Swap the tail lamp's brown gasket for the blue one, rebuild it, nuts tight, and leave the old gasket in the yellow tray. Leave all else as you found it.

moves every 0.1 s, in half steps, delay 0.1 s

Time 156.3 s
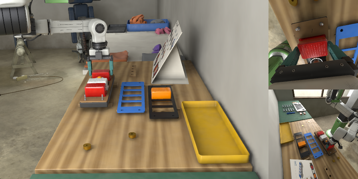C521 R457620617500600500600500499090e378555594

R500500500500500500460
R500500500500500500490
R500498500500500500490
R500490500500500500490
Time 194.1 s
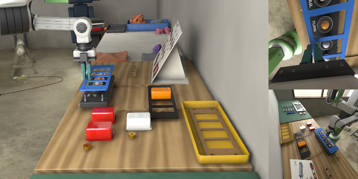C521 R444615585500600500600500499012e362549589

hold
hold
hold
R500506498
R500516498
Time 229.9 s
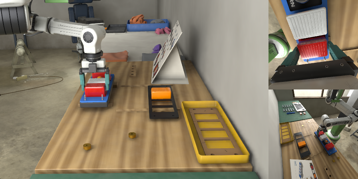C521 R456620565500600500600500499094e381549596

R502450500
R514444501
R532450503
R564462509500502500500
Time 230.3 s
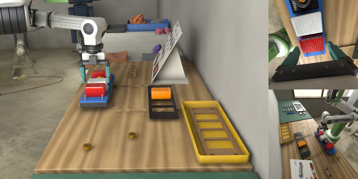C521 R459609565500600500600500499094e384543597

R590476511e592486511
R606490511e603492508
R608496511e605500500
R608500511e600502495
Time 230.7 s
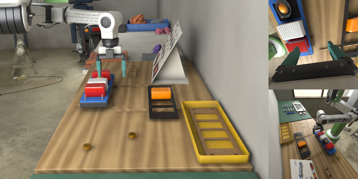C521 R480606568500600500600500498094e404542598

R610500512e599504489
R610500514e596500484
R610502514e596506477
R610506514e591528470
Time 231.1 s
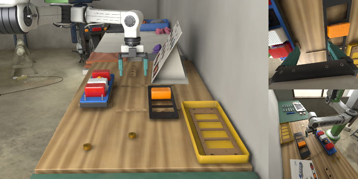C521 R503606570499600500600501498094e425542595

R606516513
R596538512
R584558512
R558566508
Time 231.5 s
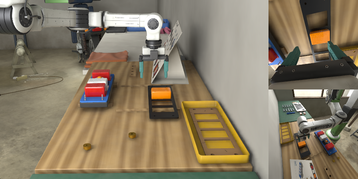C521 R524613573499600499600501498094e443549587

R530560505
R509538504
R501514502
hold
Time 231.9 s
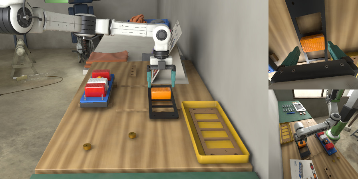C521 R528621573500600500600500498094e447553584

R500500500500502500500
hold
hold
hold
R498516500500498500500
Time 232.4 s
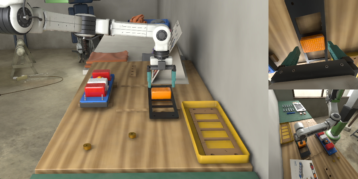C521 R528621573500600500600500497094e447553584

R498534500
R500544500
R500542500e504516493
R500534500
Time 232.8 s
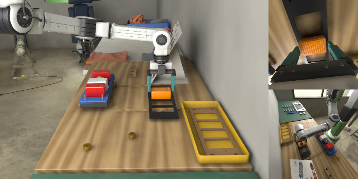C521 R528628573500600500600500498094e447557582

R500524500
R500512500
hold
hold
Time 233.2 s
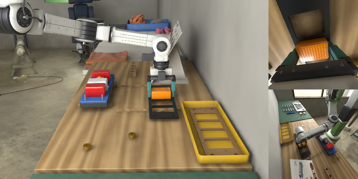C521 R528633573500600500600500498094e448559582

R498500500500500500460
R498500500500500500460
R500500500500500500460
R500500500500500500460
R500500500500500500490
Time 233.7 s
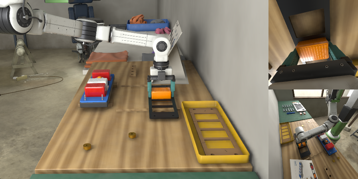C521 R528633573500600500600500498090e448559582

R500500500500500500490
R500498500500500500490
R500488500
R500476500
R500464500
R500460500
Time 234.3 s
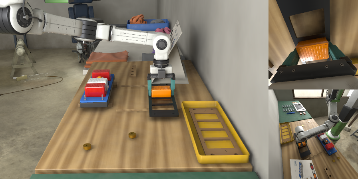C521 R528628573500600500600500498090e447557583

R500470500
hold
hold
hold
R500470498
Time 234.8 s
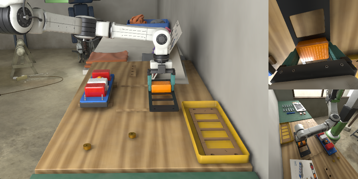C521 R528625573500600500600500498090e447555583

R498440500e495466511
R494420501e492456515
R485418503e486456517
R458424504e459472527
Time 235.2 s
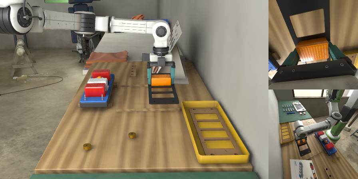C521 R527613573500600500600500498090e445548586

R425438511
R404464516
R395484518
R392498524e396504531
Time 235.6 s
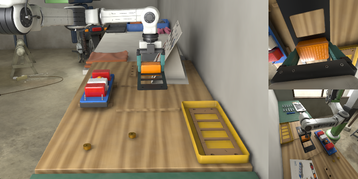C521 R511603576500600501600500498090e428546594

R393500528e391500526
R393500534e393502518
R396500539e391504511
R397500545e390502505
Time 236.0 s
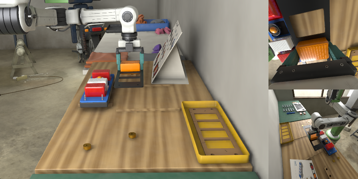C521 R489603582500600500600500498090e405546598

R398500548e389500499
R402502551500498500500e395500492
R408506552e400500487
R419520549
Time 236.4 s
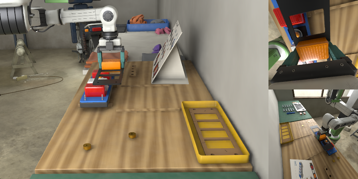C521 R468603593500600500600500499090e383547596

R435530540
R464532522
R486528507
R498516500
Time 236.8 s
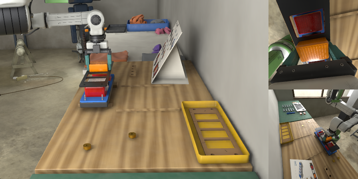C521 R457610599500600500600500499090e374550594

R500506500
hold
hold
hold
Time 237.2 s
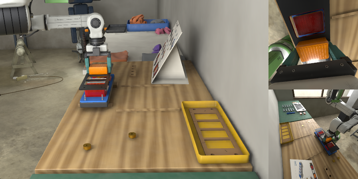C521 R457611599500600500600500499090e374551594

R500504500
R500512500
R500516500
R500516500
R498512500
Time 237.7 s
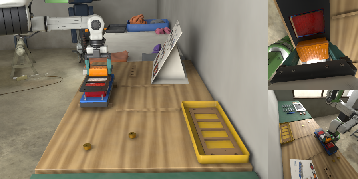C521 R457614600500600500600500499090e374553593

R498510500
hold
hold
R500498500
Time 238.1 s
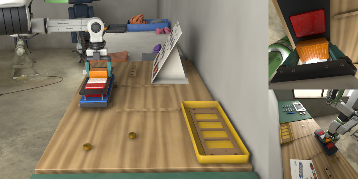C521 R457616600500600500600500499090e374554593

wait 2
R500506502
R500514502
R500518502
R500518500
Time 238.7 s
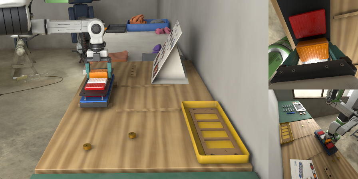C521 R457619600500600500600500499090e374555593

R500516500
R500514500
R500512500
R500512500
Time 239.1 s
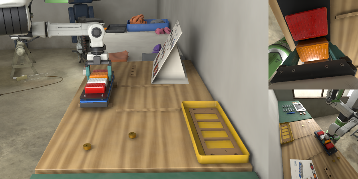C521 R457622600500600500600500499090e375557592

R500508500500502500500
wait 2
R502504500
R502502500
hold
R501502502e500492502
R499502504e498492501
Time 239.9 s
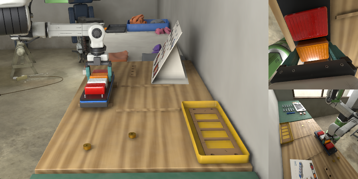C521 R457622600500600501600500499090e375556593

Re496500499
R498502501
R498502500
hold
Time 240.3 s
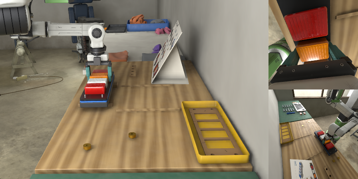C521 R457622600500600500600500498090e375556593

R499502498
R500502498
hold
R502502500
hold
R502504500
R500506500
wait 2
R502504500
R502500500
R501500502
hold
R499500504
hold
R498502501
hold
R498502500
R499502498
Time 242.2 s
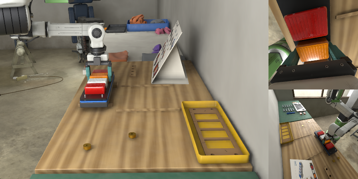C521 R457622600500600500600500498090e375556592

R500502498
hold
R502502500
hold
R501504502
R500506502
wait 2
R502504500
R502500500
R501500502
R501500504
R499500504
R497500503
hold
R496500501
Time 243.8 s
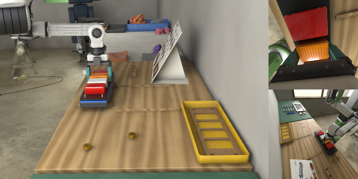C521 R457622600500600500600500498090e375556592

R496500499
R499502498
R500502498
R502502499
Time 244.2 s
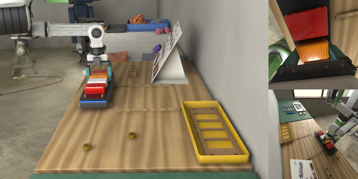C521 R457622600500600500600500498090e375556592

hold
R504502501
R501504502
R500506502
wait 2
R502502500
R502500500
R501500502
R501500504
R499500504
R497500503
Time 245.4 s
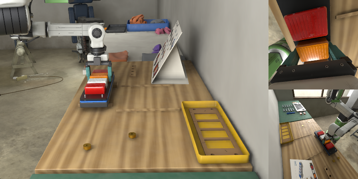C521 R457622600500600500600500498090e375557592

R496500501
hold
R496500499
R499500498
R500502498
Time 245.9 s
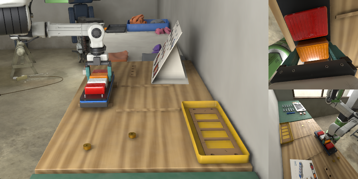C521 R457622600500600500600500498090e374557592

R502502499
hold
R504502501
R501502502
R500504502
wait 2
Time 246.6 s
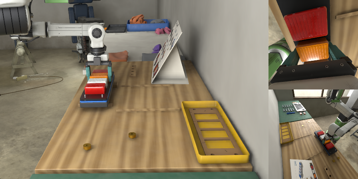C521 R457622600500600500600500498090e375557592

R500500500
R500494500
R500492498
R500494498
R500500498
R500504500500498500500
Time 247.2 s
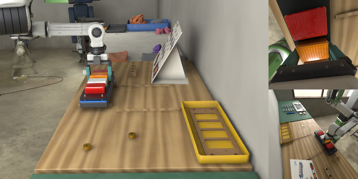C521 R457622600500600500600500498090e375557592

R500506500
R500506500
hold
hold
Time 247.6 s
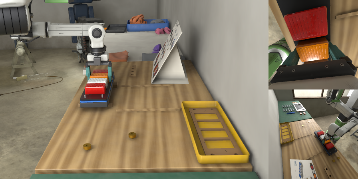C521 R457622600500600501600500499090e375557592

R500498498
R500494498
R502492499
hold
R502500499
